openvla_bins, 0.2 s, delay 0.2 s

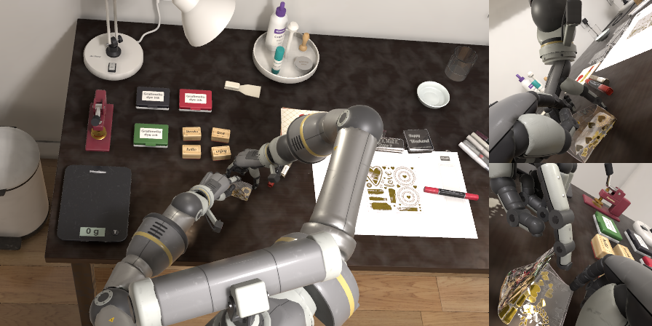R -9 46 1901, -18 65 74, -91 -39 12, 44, tips 12 0 105, 13 77 106, 5 37 62, -8 34 55, -18 33 50. L -54 79 1829, 9 27 96, -55 82 -18, 0, tips 27 -65 80, 24 -92 102, 5 -33 54, -8 -32 50, -18 -32 46. Camera 2360, 12 -56 -82

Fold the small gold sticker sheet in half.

128 128 128 128 128 128 91 128 128 128 128 128 128 128 128 128 128 128 128 128 128 128 126 137 128 128 128 128 0 128 128 128 128 128 128 128 128 128 128 128 128 128 128 128
